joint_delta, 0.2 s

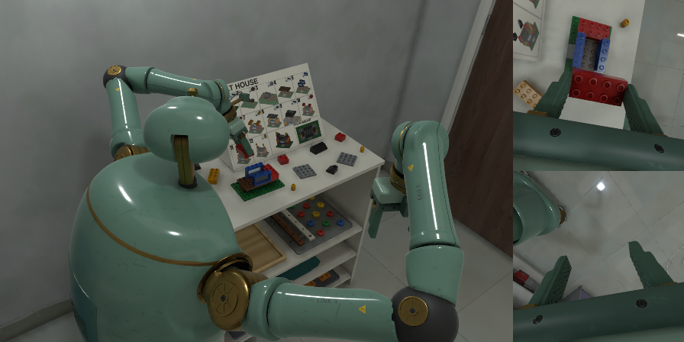R joints 155 57 -101 104 -115 145 -68, 460 -301 318, 0 0 -100, 87 -49 0, 73. L joints -9 109 43 133 120 -79 76, 483 277 178, 38 -16 -91, -9 -99 14, 63. Torso joints 146. Base. Camera -117 -631 926, 46 64 -61, 82 -57 2

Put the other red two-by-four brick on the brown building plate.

L481491486512459520503490 B500500500
